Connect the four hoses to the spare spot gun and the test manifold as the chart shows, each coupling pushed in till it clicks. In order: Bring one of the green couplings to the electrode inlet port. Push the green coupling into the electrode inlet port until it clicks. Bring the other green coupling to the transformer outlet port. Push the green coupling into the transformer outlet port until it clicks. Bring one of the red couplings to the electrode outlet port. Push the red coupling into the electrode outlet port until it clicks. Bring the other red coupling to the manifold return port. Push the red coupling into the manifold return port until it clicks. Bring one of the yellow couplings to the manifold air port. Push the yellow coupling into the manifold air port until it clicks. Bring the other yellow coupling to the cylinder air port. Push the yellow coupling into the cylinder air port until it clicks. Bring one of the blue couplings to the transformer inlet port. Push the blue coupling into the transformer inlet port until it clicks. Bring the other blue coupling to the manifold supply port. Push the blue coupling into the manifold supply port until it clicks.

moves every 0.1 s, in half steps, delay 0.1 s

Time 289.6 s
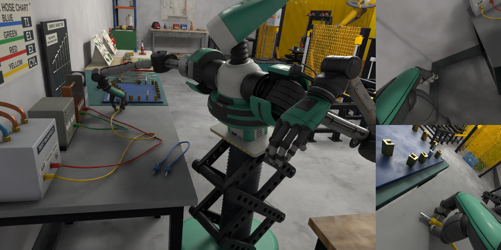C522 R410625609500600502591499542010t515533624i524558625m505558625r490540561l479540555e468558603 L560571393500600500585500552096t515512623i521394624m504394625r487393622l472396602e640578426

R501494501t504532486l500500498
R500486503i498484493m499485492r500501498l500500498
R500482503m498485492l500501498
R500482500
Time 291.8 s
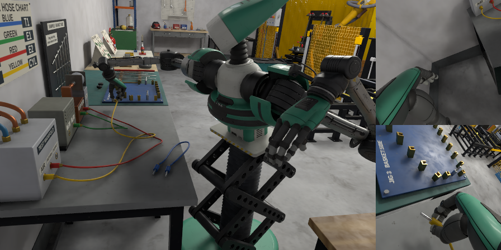C522 R404615617487599492565515574010t516533624i524558625m505557625r490542556l478542550e478557611 L560570393500600500585500552096t515512623i521394624m504394625r487393622l472396602e640578426

R480494510495472507500
R480496504496472504500
R482498500496470504500
R480500496497470503500
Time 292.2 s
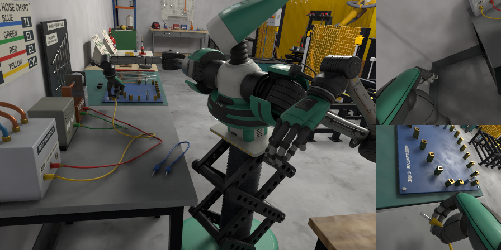C522 R400613619485598485547520586010t516533624i524558625m505557625r490542556l478542550e480557612 L560570393500600500585500552096t515512623i521394624m504394625r487393622l472396602e640578426

R479502494497470503500
R478502493497470503500t503531487i497484493r500501500
R476502491499470501500
R476502491499470501500
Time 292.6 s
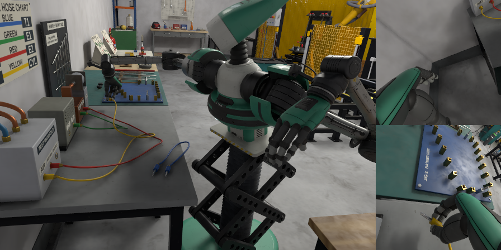C522 R396614617487597480528523593010t516533624i524558625m505557625r490542556l478542550e480557613 L560570393500600500585500552096t515512623i521394624m504394625r487393622l472396602e640578426

R481502490499470501500
R484502485499470501500
R487504479499470501500
R492504475499472501500
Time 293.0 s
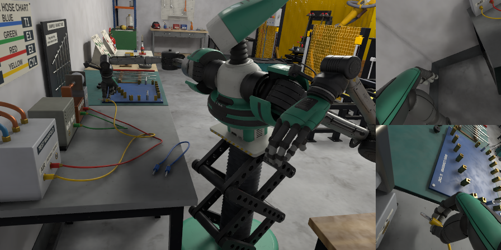C522 R391614615492597477507524597010t516533625i523558625m505557625r490543556l478542550e479556612 L560570393500600500585500552096t515512623i521394624m504394625r487393622l472396602e640578426

R496504474500476500500
R499502474500480500500e504506502
R498500480499486501500
R501500489499492501500
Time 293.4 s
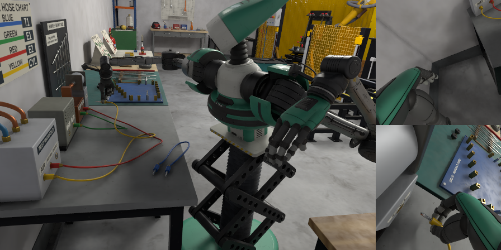C522 R390615609497597475486524596010t516533625i523558625m505557625r490543556l478542550e480557612 L560570393500600500585500552096t515512623i521394624m504394625r487393622l472396602e640578426

R500498497
hold
hold
hold
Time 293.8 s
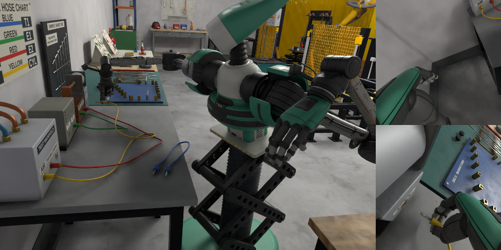C522 R390615608497597474482525595010t516533625i523558625m505557625r490543556l478542550e480557613 L560570393500600500585500552096t515512623i521394624m504394625r487393622l472396602e640578425

R492498497501498499500
R482498495
R478498496500498497500
R479498497500496497500
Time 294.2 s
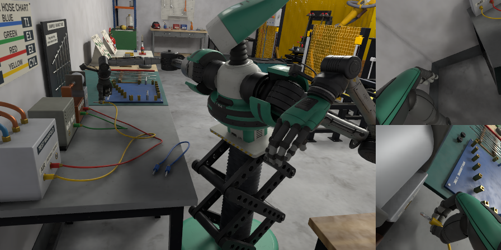C522 R387615607498597475482524595010t516533625i523558625m505557625r490543556l478542550e478557612 L560570393500600500585500552096t515512623i521394624m504394625r487393622l472396602e640578425

R479498497
R479498497500496500500t502531487
R482496497
R483496496500498500500
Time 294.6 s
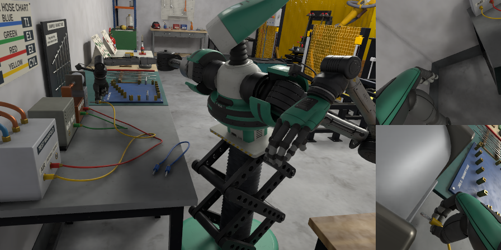C522 R383615607500597475479525595010t515533625i523558625m505557625r490543556l478542550e474557608 L560570393500600500585500552096t515512623i521394624m504394625r487393622l472396602e640578425

R487498498
R496498498500498500500
hold
hold
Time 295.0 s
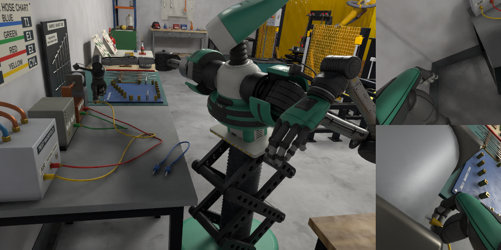C522 R381615606501597475478525594010t515533625i523558625m505557625r490543556l478542550e471557606 L559570393500600500585500552096t515512623i521394624m504394625r487393622l472396602e640578425

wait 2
R499500501
hold
R497502500
R497500500500502500500
